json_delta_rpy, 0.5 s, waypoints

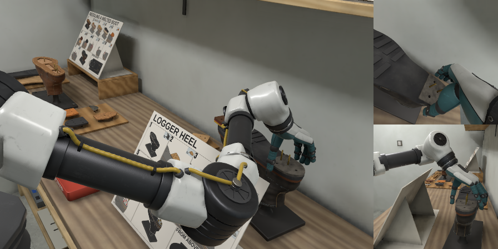R 431 -671 195, 1 -1 -100, 55 -83 2, 86, tips 15 -3 125, 21 97 125, 3 98 125, -12 98 122, -28 99 105. Base. Camera -335 -454 658, 90 5 -44, 8 -100 4

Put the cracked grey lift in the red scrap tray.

{"arm": {"position": {"x": 0.7, "y": 0.7, "z": -0.1}, "rotation": {"roll": 0.0, "pitch": -0.1, "yaw": 0.0}, "grip": 0.78, "thumb": {"thumb_x": -1.0, "thumb_y": 6.5, "thumb_z": 0.0}, "index": {"index_x": 0.0, "index_y": -6.0, "index_z": 1.0}, "middle": {"middle_x": 0.0, "middle_y": -6.0, "middle_z": 0.0}, "ring": {"ring_x": 0.0, "ring_y": 3.0, "ring_z": 0.0}, "little": {"little_x": 0.0, "little_y": 3.0, "little_z": -2.0}}}
